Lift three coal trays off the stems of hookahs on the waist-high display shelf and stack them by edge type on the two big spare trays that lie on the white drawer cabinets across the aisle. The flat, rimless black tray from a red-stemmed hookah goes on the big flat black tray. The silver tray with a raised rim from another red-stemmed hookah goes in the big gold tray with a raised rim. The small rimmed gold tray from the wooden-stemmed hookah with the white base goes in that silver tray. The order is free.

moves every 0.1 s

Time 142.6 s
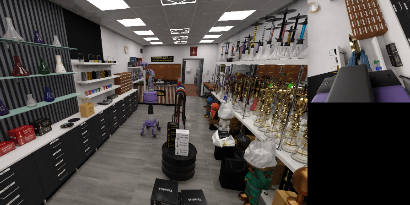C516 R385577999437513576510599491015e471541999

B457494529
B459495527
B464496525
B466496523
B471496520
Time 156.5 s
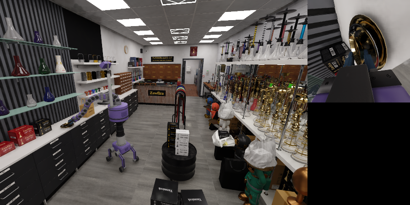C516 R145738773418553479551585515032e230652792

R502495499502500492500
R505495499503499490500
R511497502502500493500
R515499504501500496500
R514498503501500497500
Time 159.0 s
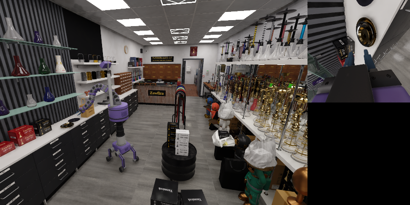C516 R178702782421558480556581517032e244611819

hold
hold
hold
hold
hold
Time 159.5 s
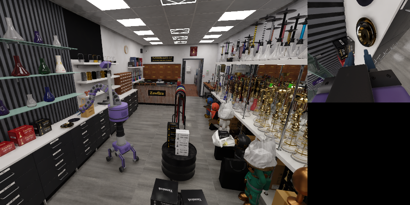C516 R178702782421558480556581517032e244611819

done
